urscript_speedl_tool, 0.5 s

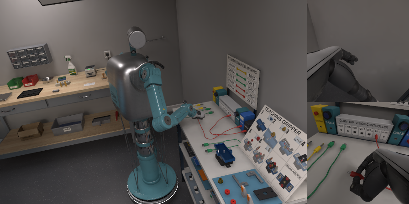R 214 900 1416, -9 83 55, 99 10 1, 1, tips 17 35 106, 18 57 108, 6 45 63. L -24 670 1979, 62 70 -36, -51 0 -86, 96, tips 15 12 123, 21 -106 124, 4 -106 125. Base. Camera 933, -6 45 89, 99 13 0

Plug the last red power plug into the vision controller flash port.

speedl(in_tool([-0.017, 0.090, -0.029, -0.25, 0.11, 0.68]), a=5) # right
rq_move(255) # right
set_thumb([0.002, 0.000, 0.000]) # right
set_index([0.001, 0.000, 0.000]) # right
set_middle([0.000, 0.000, 0.000]) # right
speedl(in_tool([0.000, 0.000, 0.000, 0.00, 0.00, 0.00]), a=5) # left
rq_move(0) # left
set_thumb([0.000, 0.000, 0.000]) # left
set_index([0.000, 0.000, 0.000]) # left
set_middle([0.000, 0.000, 0.000]) # left
set_base([0.000, 0.000, 0.000])
